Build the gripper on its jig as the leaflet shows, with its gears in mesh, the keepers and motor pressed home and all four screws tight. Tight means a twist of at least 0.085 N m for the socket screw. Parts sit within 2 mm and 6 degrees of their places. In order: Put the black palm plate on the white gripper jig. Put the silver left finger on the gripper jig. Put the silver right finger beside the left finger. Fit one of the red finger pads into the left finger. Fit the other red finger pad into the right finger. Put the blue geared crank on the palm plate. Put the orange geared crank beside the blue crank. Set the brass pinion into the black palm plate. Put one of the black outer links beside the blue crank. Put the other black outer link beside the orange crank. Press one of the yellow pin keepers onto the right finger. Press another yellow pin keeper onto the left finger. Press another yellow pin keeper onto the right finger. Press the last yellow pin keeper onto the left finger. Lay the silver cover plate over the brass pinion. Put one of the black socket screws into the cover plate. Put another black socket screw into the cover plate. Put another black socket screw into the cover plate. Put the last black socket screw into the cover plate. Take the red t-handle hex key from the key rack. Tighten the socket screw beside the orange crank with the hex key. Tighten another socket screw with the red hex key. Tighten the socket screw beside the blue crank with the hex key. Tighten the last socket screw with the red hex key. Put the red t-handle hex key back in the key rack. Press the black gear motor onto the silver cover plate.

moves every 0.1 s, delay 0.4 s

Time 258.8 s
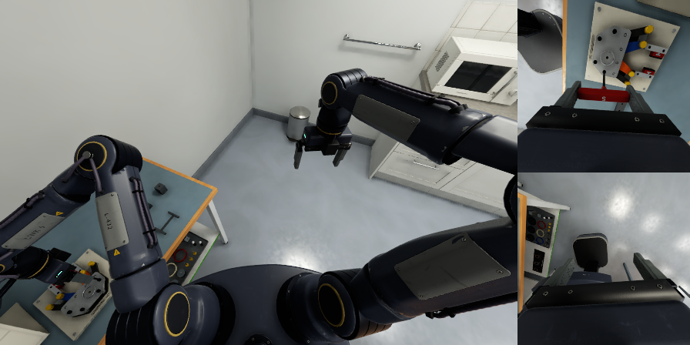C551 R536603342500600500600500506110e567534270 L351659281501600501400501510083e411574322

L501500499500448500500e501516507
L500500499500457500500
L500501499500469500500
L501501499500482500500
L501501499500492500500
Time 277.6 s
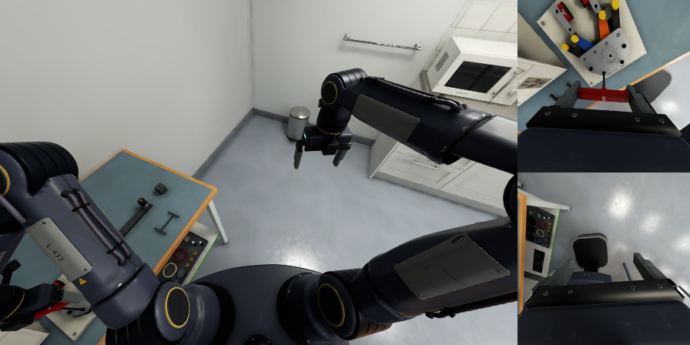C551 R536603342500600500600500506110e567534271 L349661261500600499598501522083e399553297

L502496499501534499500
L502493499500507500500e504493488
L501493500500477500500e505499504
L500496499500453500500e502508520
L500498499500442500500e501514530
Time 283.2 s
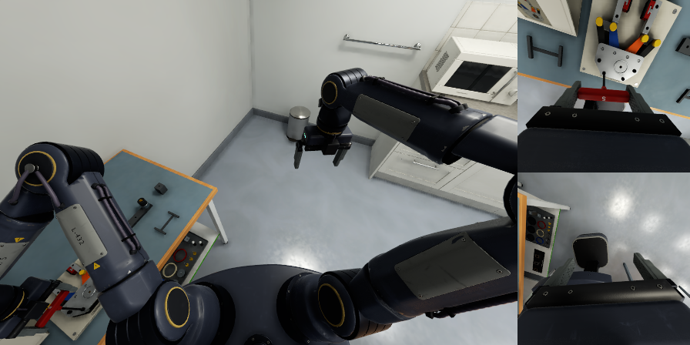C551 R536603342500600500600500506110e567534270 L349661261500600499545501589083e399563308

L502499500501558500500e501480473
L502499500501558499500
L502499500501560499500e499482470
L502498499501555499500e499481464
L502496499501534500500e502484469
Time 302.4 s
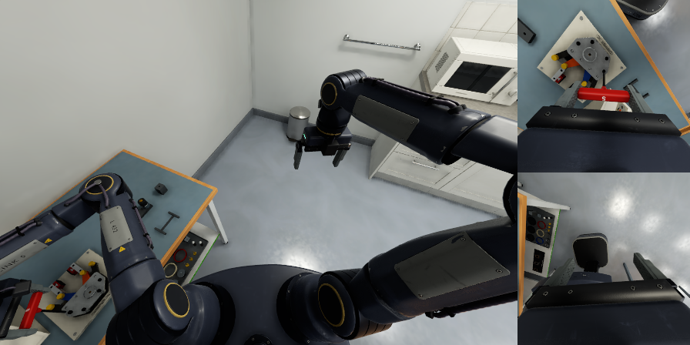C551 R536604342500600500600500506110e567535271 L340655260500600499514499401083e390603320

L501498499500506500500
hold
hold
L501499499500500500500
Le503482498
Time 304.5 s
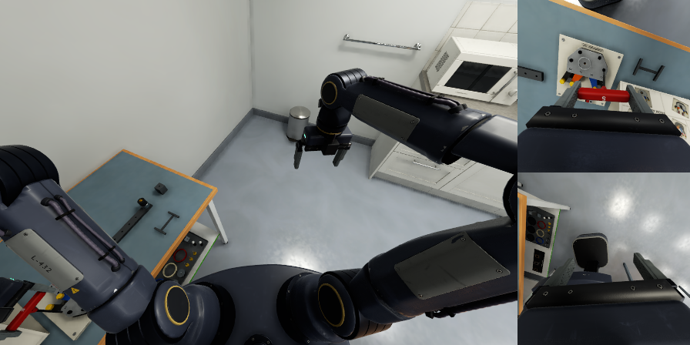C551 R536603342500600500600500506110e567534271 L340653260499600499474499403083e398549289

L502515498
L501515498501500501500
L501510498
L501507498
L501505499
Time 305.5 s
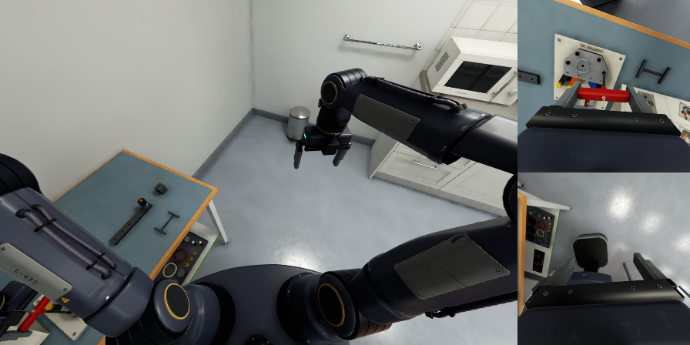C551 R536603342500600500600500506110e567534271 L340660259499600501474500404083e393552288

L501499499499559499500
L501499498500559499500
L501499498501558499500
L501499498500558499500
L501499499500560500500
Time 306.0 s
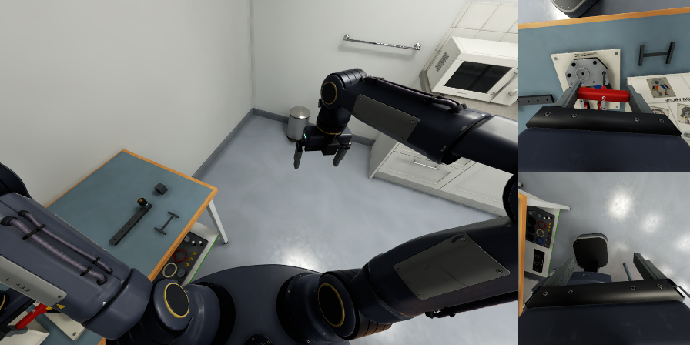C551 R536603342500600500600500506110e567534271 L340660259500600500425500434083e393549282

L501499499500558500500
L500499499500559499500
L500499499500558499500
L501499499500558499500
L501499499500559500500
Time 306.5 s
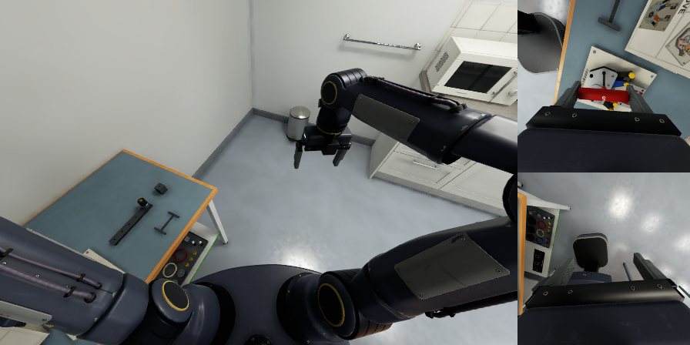C551 R536603342500600500600500506110e567534271 L340660259500600499408500538083e393545272

L501499500500559500500
L501499500500559499500
L501499500500558499500
L501499499501558499500
L501499499501560500500
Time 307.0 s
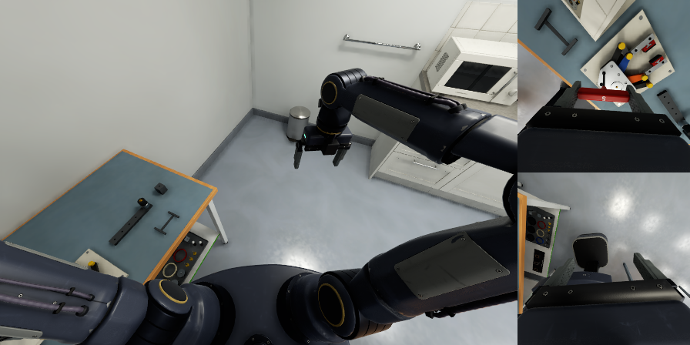C551 R536603342500600500600500506110e567534271 L340660259500600499493501600083e393544265

L502499500500560500500
L502499500500558500500
L502499500500559499500
L502499499500558499500
L502499499501559499500
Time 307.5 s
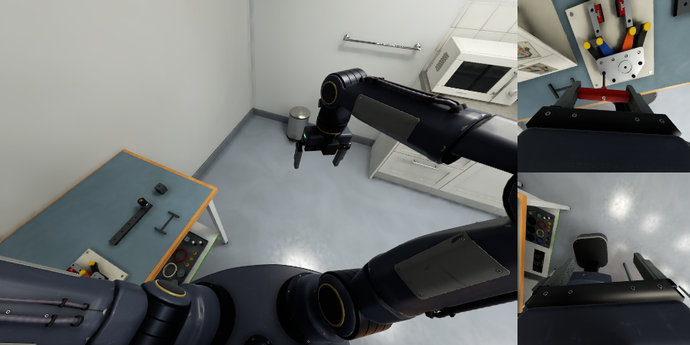C551 R536603342500600500600500506110e567534271 L340660259499600499586501552083e393543260

L502499499501559499500
L502498499500555499500
L502496499499534500500
L502493499499508500500
L501493499500477500500
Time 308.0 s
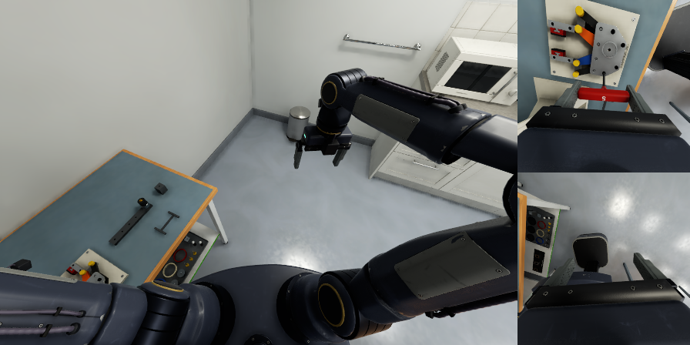C551 R536603342500600500600500506110e567534271 L340660259499600500584501446083e392543256

L500495499500453501500
L500498499499443501500
L500499500500442500500
L500499500500441500500
L500499499500442500500
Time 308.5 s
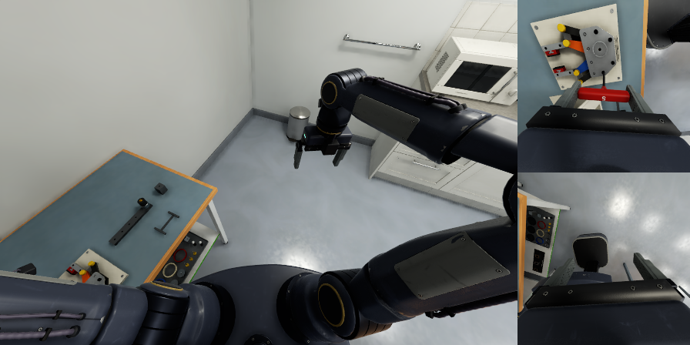C551 R536603342500600500600500506110e567534271 L340658259499600499588500452083e394542256

L501499499500442500500
L501499499500440500500
L500499499500441500500
L500499499500440500500
L501499499500440500500
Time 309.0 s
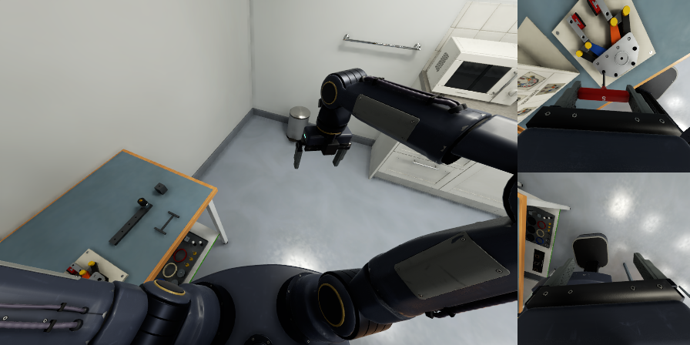C551 R536603342500600500600500506110e567534271 L340658259500600499583500556083e394542260

L501499499500440500500
L501500499500441500500
L501499499499442500500
L501499499499440500500
L501499499500440501500
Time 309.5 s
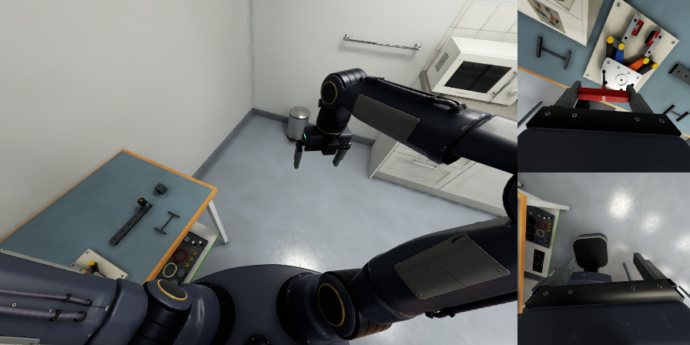C551 R536603342500600500600500506110e567534271 L340658259502600500485501599083e393543264

L501499499500441501500
L501499499500441500500
L501499499500441500500
L501499499500440501500
L501499500500440501500
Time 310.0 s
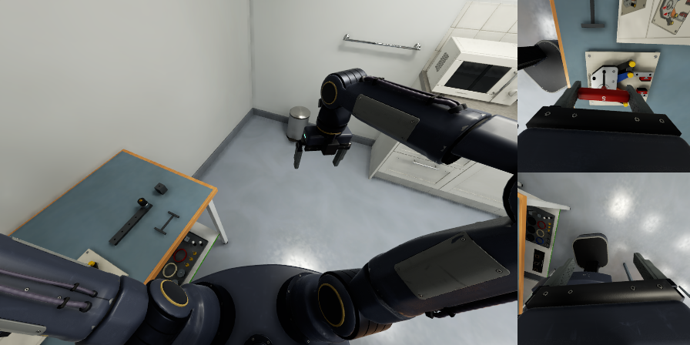C551 R536603342500600500600500506110e567534271 L340658259501600501405501531083e394544270

L501500500500443500500
L501500499500448500500
L501500499500457500500
L501500499500469500500
L501501499500482500500
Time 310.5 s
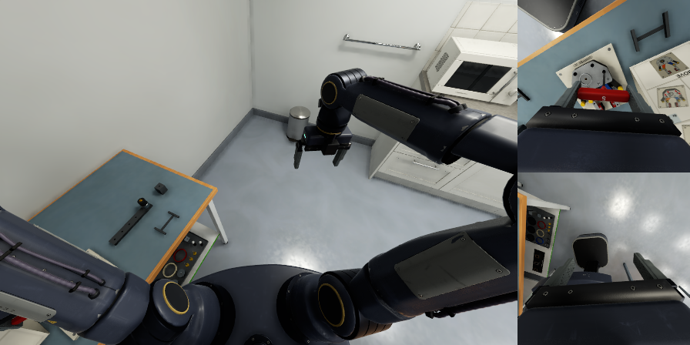C551 R536603342500600500600500506110e567534271 L340658259500600501430501429083e394546278

L501501499500492500500
L501501499
L501503499
L501505499500500500500
L501503499
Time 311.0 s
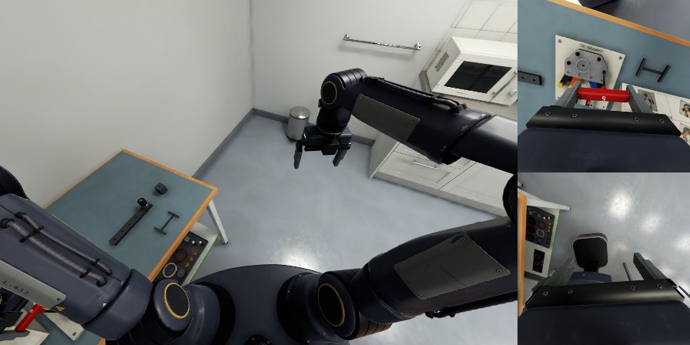C551 R536603342500600500600500506110e567534271 L340659259499600501473500404083e394549283

L501501499
hold
hold
L501500499500525499500
L501499499499549499500
L501499499500559499500
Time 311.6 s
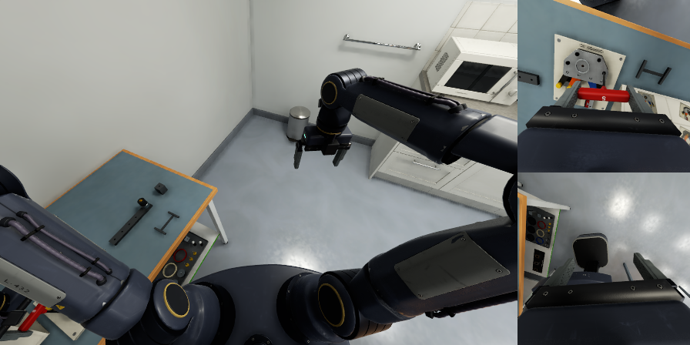C551 R536603342500600500600500506110e567534271 L340661259499600501473500404083e393550284

L501499498500558499500
L501499498500558499500
L501499498500559500500
L501499499501558500500
L500499499500559499500
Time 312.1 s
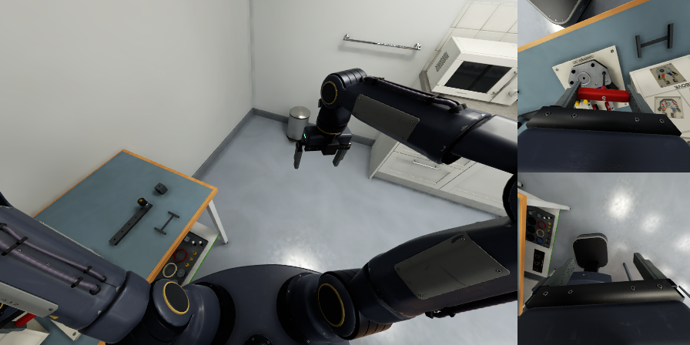C551 R536603342500600500600500506110e567534271 L340661259500600500413500452083e393547276

L500499499500559499500
L501499499500557500500
L501499499500559500500
L501499500500558499500
L501499500500558499500
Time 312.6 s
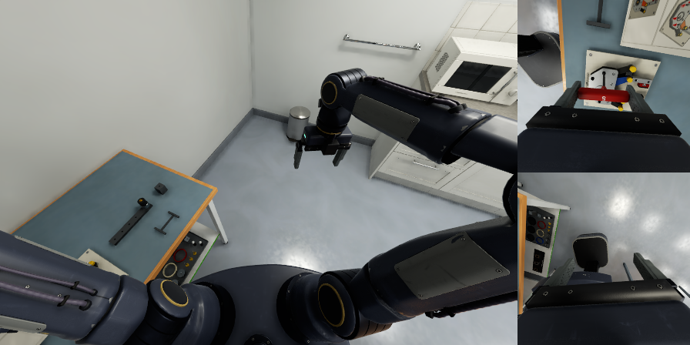C551 R536603342500600500600500506110e567534271 L340661259501600499418501557083e392545268

L501499500500559499500
L501499500501559499500
L501499500501559499500
L502499500501559500500
L502499500500558500500
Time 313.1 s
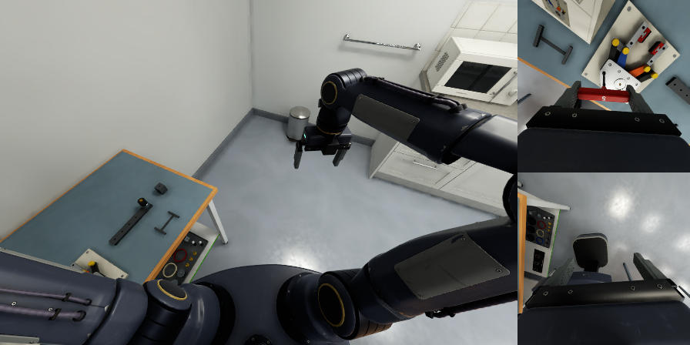C551 R536603342500600500600500506110e567534271 L340661259500600499514501599083e392544263

L502499500500558500500
L502499499501558499500
L502499499501559499500
L502499500500558499500
L502499500500559499500
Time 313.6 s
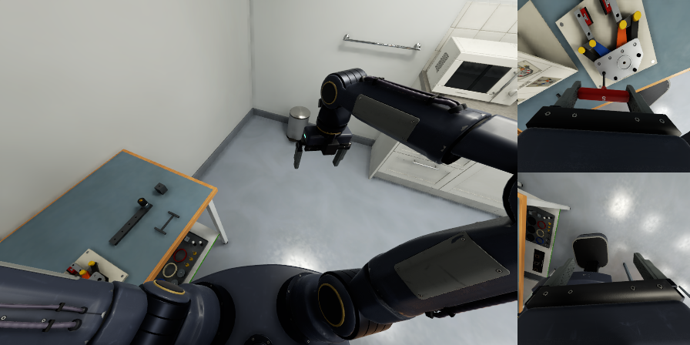C551 R536603342500600500600500506110e567534271 L340661260499600499595501531083e392543259

L502498499500555499500
L502496499500534500500
L502493499500507500500
L501493499500477500500
L500495499500453500500
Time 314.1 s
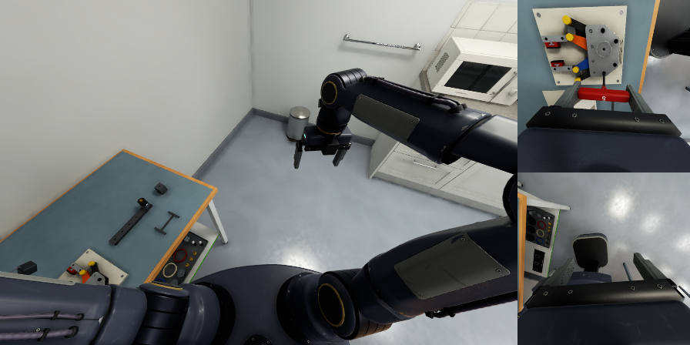C551 R536603342500600500600500506110e567534271 L340661260500600500572500430083e392543255

L500498500500444500500
L500499499499441500500
L500499499499441500500
L500499499500441501500
L501499499500441501500
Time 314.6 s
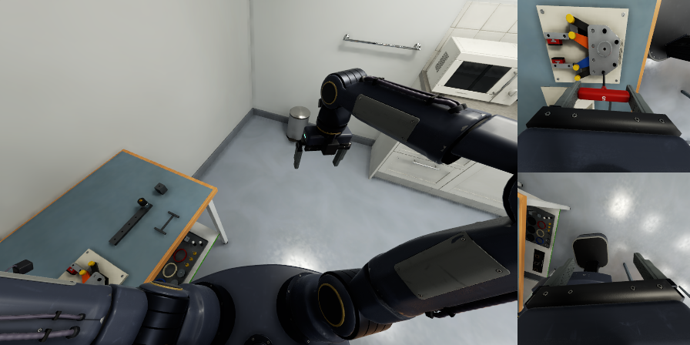C551 R536603342500600500600500506110e567534271 L340659260500600499596500471083e393542256

L501499499500440500500
L501499499500440500500
L500499499500440500500
L501499499500441500500
L501499499500441500500
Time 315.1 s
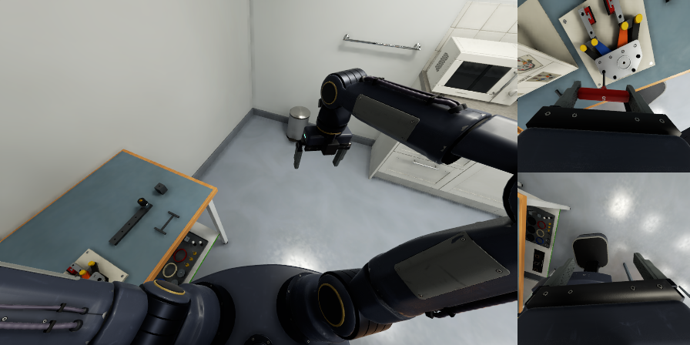C551 R536603342500600500600500506110e567534271 L340658259500600499569501573083e393543260

L501499499500442501500
L500499499500441501500
L501499499500441500500
L501499499500441500500
L501499500500441500500
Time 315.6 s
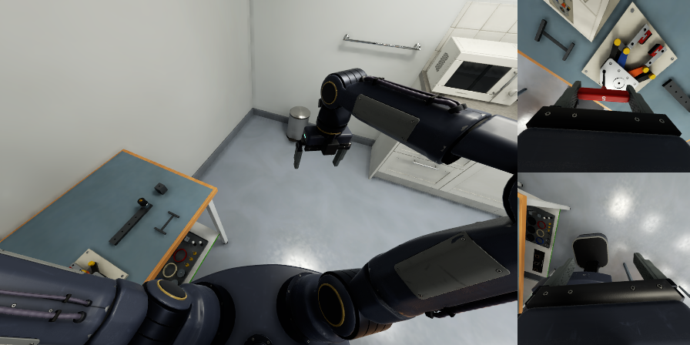C551 R536603342500600500600500506110e567534271 L340658259501600500464501593083e393543264

L501500500500441500500
L501500499500441501500e501501508
L501499499500441501500
L502499499500441500500
L502499500500442500500
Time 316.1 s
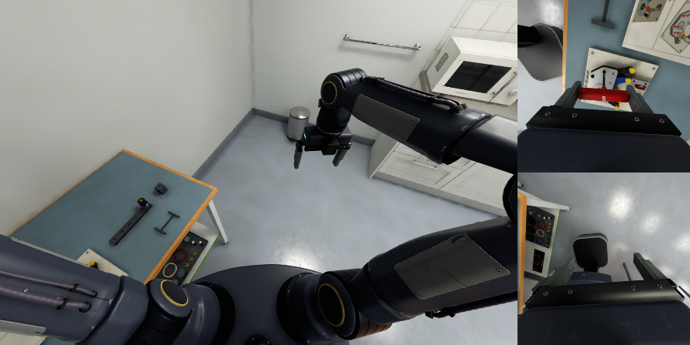C551 R536603342500600500600500506110e567534271 L340659259501600501400501509083e394544269

L501499500500448500500
L501500499500457500500
L501501499500470500500
L501501499500482500500
L501501499500491500500
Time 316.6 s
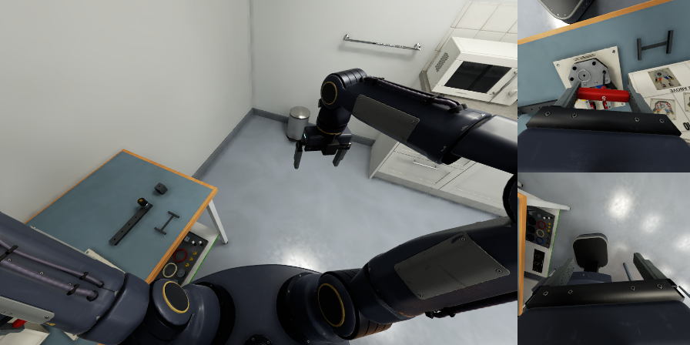C551 R536603342500600500600500506110e567534271 L341659259500600501444501417083e394546276

L501501499
L501503499
L501505499
hold
hold
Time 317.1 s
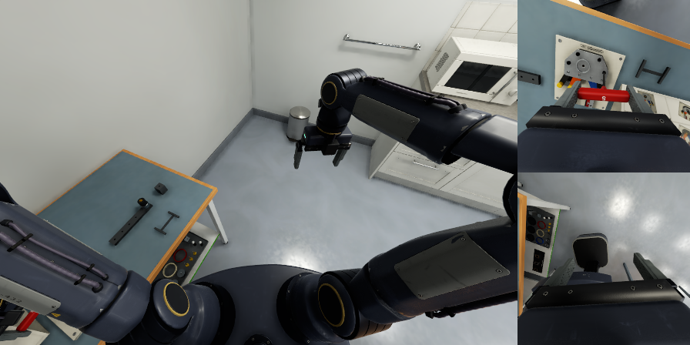C551 R536603342500600500600500506110e567534271 L341660259500600501474500404083e394547280

L501500499500524499500
L501499499500549499500
L501499499500559499500
L501499499500558499500
L501499499500560500500
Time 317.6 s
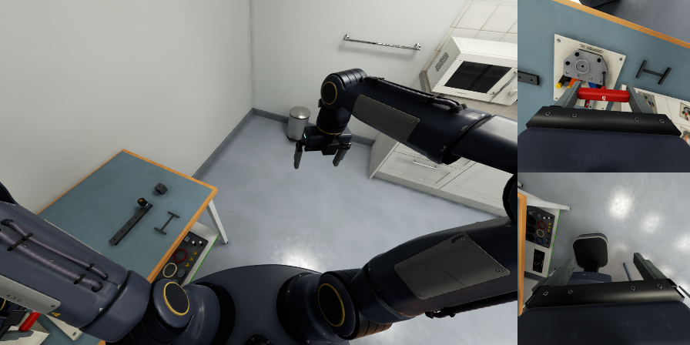C551 R536603342500600500600500506110e567534271 L340661259500600500461500408083e393548279

L501499499501559500500
L501499499501559499500
L500499499500559499500
L501499499500558499500
L501499499500558500500
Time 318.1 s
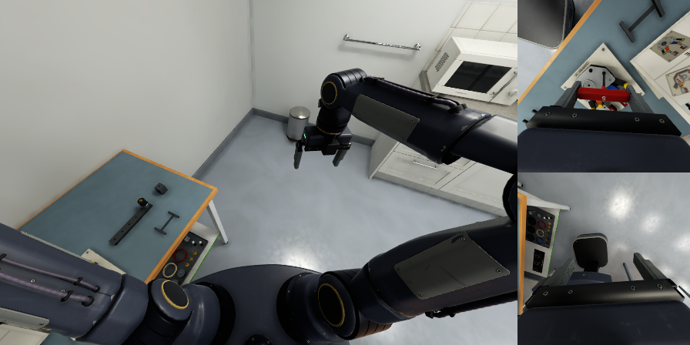C551 R536603342500600500600500506110e567534271 L340661259500600500400500494083e393545270

L501499499501558500500
L500499500500560499500
L501499500500559499500
L501499500500558500500
L501499500501559500500
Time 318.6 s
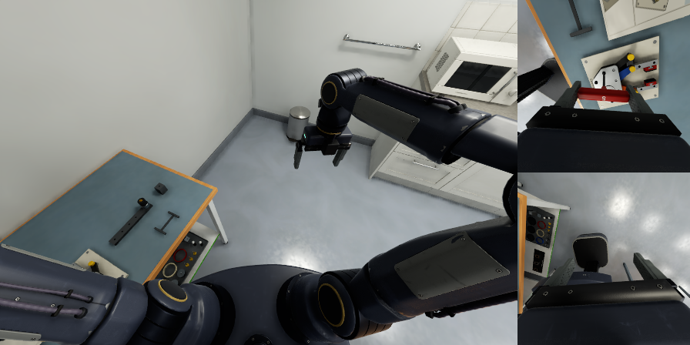C551 R536603342500600500600500506110e567534271 L340661259500600500450500586083e392544264

L501499500500560499500
L501499500500558499500
L502499500501559500500
L502499500501560500500
L502499500500558499500
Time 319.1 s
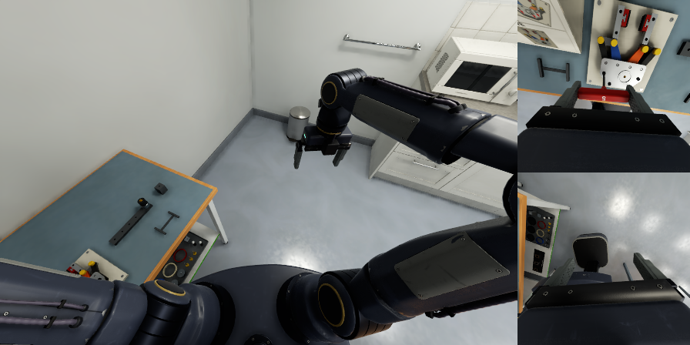C551 R536603342500600500600500506110e567534271 L340661259500600499556501583083e392543260

L502499500500558499500
L502499499501559499500
L502499499501559499500
L502498499501554499500
L502496499500535500500
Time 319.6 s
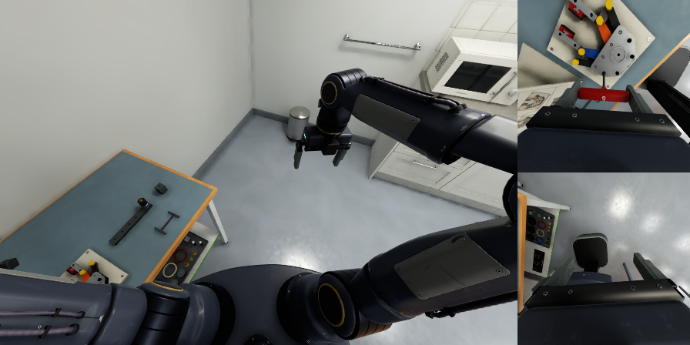C551 R536603342500600500600500506110e567534271 L340661260500600499599500488083e392543256

L502493499500508500500
L501493499500477500500
L500495499500452500500
L500498500499443500500
L500499500499442500500
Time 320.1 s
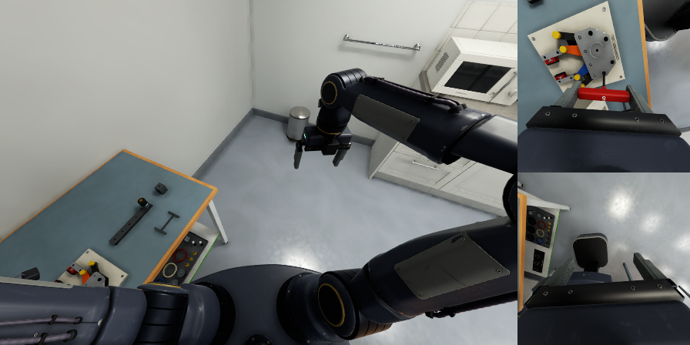C551 R536603342500600500600500506110e567534271 L341660259500600500565500424083e393543254

L500499500500441500500
L500499499500442501500
L501499499500441500500
L501499499500440500500
L500499499500440500500
